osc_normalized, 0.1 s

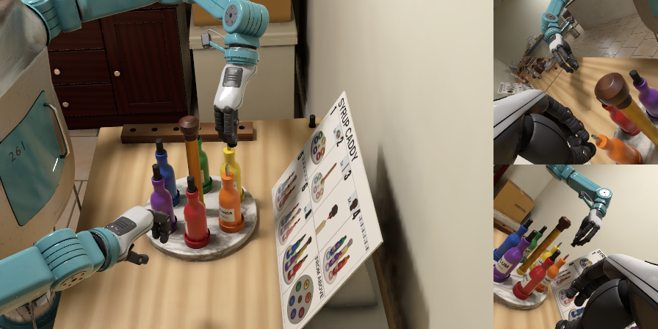R 422 -148 193, 16 38 -91, 38 83 41, 30, tips 15 24 124, 24 69 125, 6 69 125. L 497 130 235, 4 -4 -100, 3 100 -4, 5, tips 15 -36 123, 24 -56 125, 6 -55 125. Base. Camera 789 -874 1026, -20 74 -64, 97 23 -4

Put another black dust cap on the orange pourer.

[0.000, 0.000, 0.000, 0.000, 0.000, 0.000, 0.37, 0.000, 0.000, 0.000, 0.000, 0.000, 0.000, 0.000, 0.000, 0.000, -0.008, -0.044, -0.028, -0.002, 0.005, -0.007, 1.00, 0.000, 0.000, 0.000, 0.000, 0.000, 0.000, 0.000, 0.000, 0.000, 0.000, 0.000, 0.000]
